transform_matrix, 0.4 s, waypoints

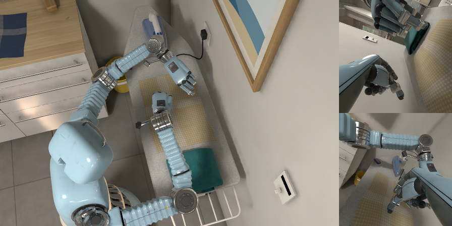R 413 261 1023, -1 -1 -100, 22 97 -1, 19, tips 17 59 128, 16 119 127, 7 70 82, -9 63 72, -20 61 63. L 573 332 1019, 51 3 -86, -20 98 -8, 18, tips 17 -60 127, 16 -119 127, 6 -70 81, -9 -63 71, -20 -61 62. Camera 289 -427 2337, 11 44 -89, 97 -26 -1
right matrix: -0.975 0.224 -0.005 0.413 0.224 0.975 -0.010 0.261 0.003 -0.011 -1.000 1.023; gripper: 0.019; thumb: 0.017 0.059 0.128; index: 0.016 0.119 0.127; middle: 0.007 0.070 0.082; ring: -0.009 0.063 0.072; little: -0.020 0.061 0.063
left matrix: -0.838 -0.200 0.508 0.573 -0.213 0.976 0.033 0.332 -0.503 -0.080 -0.861 1.019; gripper: 0.018; thumb: 0.017 -0.060 0.127; index: 0.016 -0.119 0.127; middle: 0.006 -0.070 0.081; ring: -0.009 -0.063 0.071; little: -0.020 -0.061 0.062

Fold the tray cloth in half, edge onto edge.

right matrix: -1.000 0.009 -0.002 0.382 0.009 1.000 -0.003 0.308 0.002 -0.003 -1.000 0.931; gripper: 0.018; thumb: 0.016 0.059 0.127; middle: 0.007 0.069 0.082
left matrix: -0.823 0.015 0.569 0.610 0.001 1.000 -0.024 0.306 -0.569 -0.019 -0.822 0.930; gripper: 0.019; thumb: 0.017 -0.059 0.127; middle: 0.007 -0.069 0.081
